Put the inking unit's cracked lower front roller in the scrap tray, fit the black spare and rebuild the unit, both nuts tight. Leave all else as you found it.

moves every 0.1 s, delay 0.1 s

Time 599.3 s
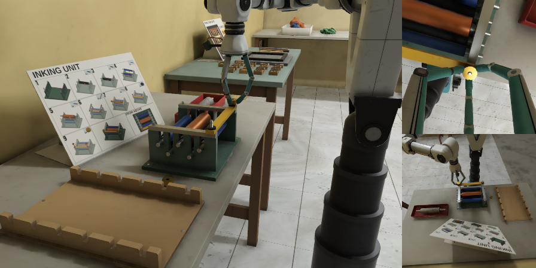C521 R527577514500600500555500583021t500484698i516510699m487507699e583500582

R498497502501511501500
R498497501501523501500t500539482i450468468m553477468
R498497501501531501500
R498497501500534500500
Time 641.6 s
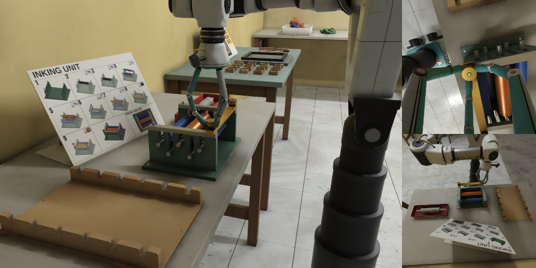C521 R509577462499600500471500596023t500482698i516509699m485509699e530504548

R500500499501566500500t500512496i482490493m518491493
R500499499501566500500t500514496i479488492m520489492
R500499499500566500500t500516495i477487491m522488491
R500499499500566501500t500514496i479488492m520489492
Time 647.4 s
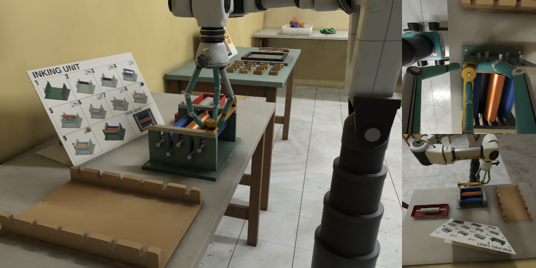C521 R509576462499600500412499548043t500472699i524514699m476514699e530503548

R500499499500434500500e501493502
R500499498500434500500
R501499498500434500500
R501498498500434500500
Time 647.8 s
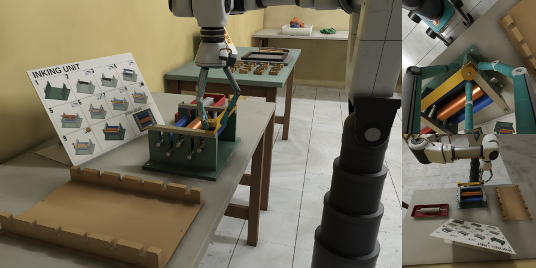C521 R508577462499600499402499478043t500472699i524514699m476514699e530501548

R501498499501434500500
R501499499501446500500
R500499499500468500500
hold
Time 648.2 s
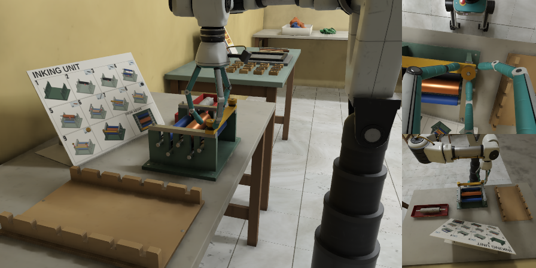C521 R509576462500600499443500418043t500472699i524514699m476514699e530500548

hold
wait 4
R501500499
hold
hold
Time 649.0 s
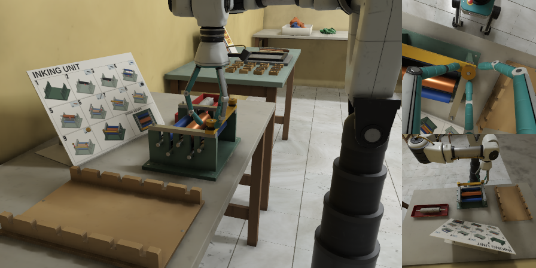C521 R508576462500600499448499415043t500472699i524514699m476514699e530500548

hold
Rt500501500i498499500m502498500
Rt500504500i496498500m504497500
hold
Rt500504500i496498500m504498500
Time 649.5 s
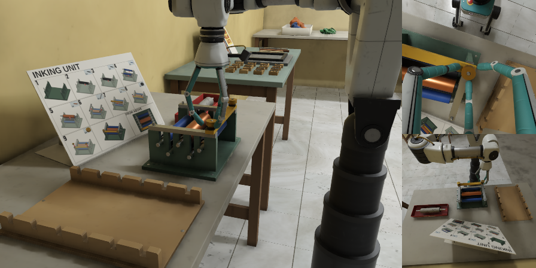C521 R508576462500600499448499415034t500476699i520512699m480511699e530500548

Rt500504500i496498500m504498500
Ri496498500m504498500
Rt500503500i496498500m504498500
Rt500504500i497497500m504498500
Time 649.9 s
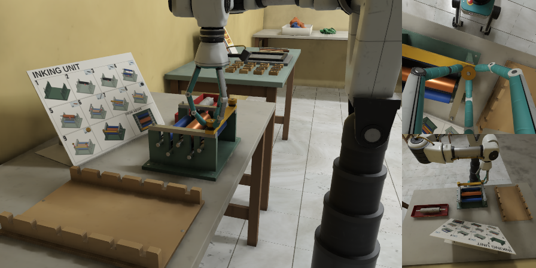C521 R508576462500600499448499415027t500480699i516510699m483510700e530500548

R501499499501504500500i501500500m501500500
R501499499501523500500t500505498i492495497m508495497
R501500498500545500500t500512496i483490493m517489493
R501500498500559500500t500517493i474486489m524484489e502502502
R501499498500564500500t500517494i476487490e502501502
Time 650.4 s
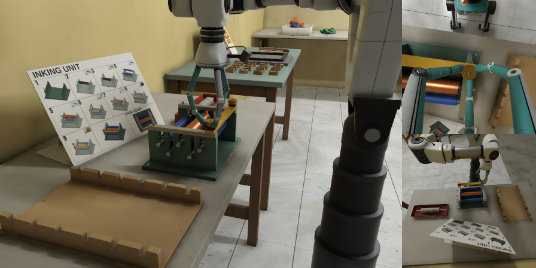C521 R508577462500600499422500438023t500481699i515509699m485510699e530501548

R501499498500566500500
R500499498500566500500i478487491
R501499499500566500500m523484490
R501499499500566501500
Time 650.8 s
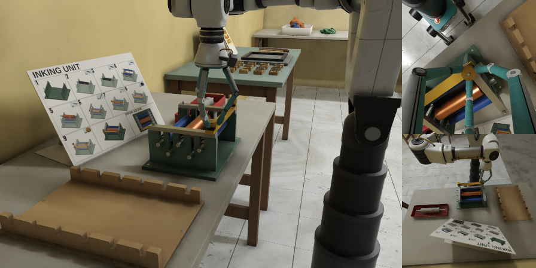C521 R508577462500600500401500514022t500482698i514509699m485510699e530502548

R501499499500566501500
R501499499500566500500
R501499499500566500500e502503503
R501499498500566500500e502502502
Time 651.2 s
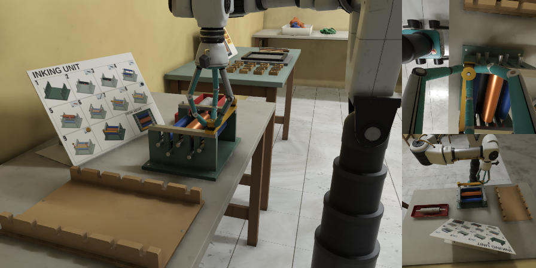C521 R509577463499600500443500582022t500482698i514509699m485509699e530504548

R501499498500566500500e502503502
R501499498500566500500
R501499498500566500500
R501499498500566501500
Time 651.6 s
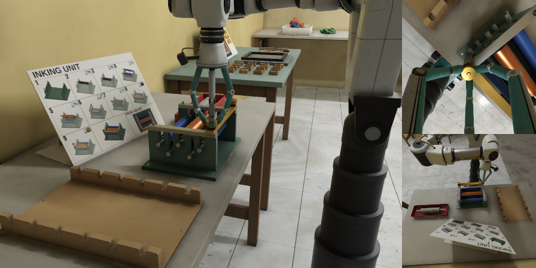C521 R509577463500600500522500598022t500482698i514509699m485510699e530505548

R501499498500566501500
R500499498500566500500m522483490
R500499498500566500500
R500499499500566500500e501504501
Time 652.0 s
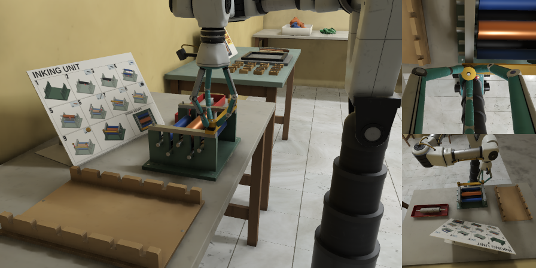C521 R509577462500600500587500550022t500482698i514509699m486509699e531508548

R499499499501566500500e502503502
R499499500500566500500e502504502
R499499500500567500500
R500499500500567500500
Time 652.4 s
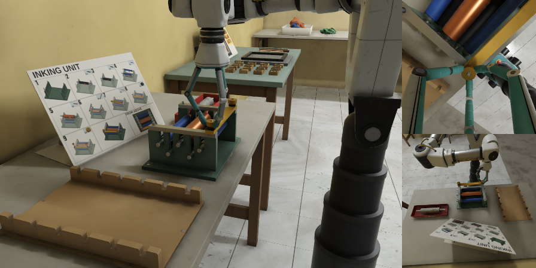C521 R509577462501600500596499471022t500482698i514510699m485509699e531509548

R500499500501566500500
R500499499501566500500
R500499499501566500500
R500500499500563500500
